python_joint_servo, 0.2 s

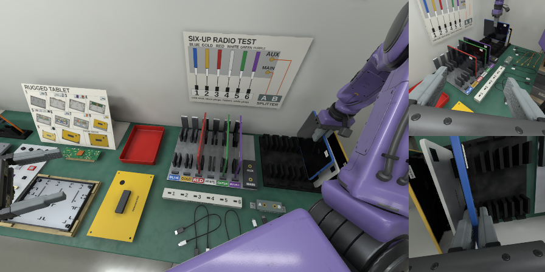R joints 150 20 -51 107 30 -48 -24, 323 -585 1011, 0 0 -100, 48 88 0, 12. L joints 158 111 35 127 -18 -81 135, 384 220 1185, 13 -93 -33, -98 -7 -17, 94. Torso joints 817. Base. Head -21 52. Camera 120 -29 1526, 57 -22 -79, -36 -93 0
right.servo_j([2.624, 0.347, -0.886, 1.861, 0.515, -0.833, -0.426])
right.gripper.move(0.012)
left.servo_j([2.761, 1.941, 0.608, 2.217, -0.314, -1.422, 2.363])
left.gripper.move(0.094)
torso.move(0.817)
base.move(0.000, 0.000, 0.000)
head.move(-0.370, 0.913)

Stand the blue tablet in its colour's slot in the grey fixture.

right.servo_j([2.710, 0.139, -0.837, 1.942, 0.563, -0.968, -0.273])
right.gripper.move(0.000)
left.servo_j([2.759, 1.945, 0.609, 2.215, -0.313, -1.426, 2.363])
